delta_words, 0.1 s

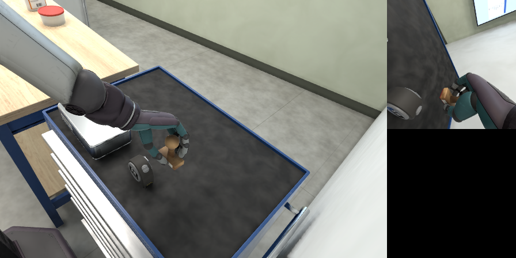R -6 462 372, 40 85 -34, 71 -6 70, 25, tips 15 27 124, 21 67 126, 4 68 125, -12 61 122, -28 63 109. Camera 573, 7 71 70, 99 -10 0

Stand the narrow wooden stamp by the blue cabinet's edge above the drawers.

R right 19 down 11 near 65 tipaway 0 close 15t501517495i500488497m500494498r500500500
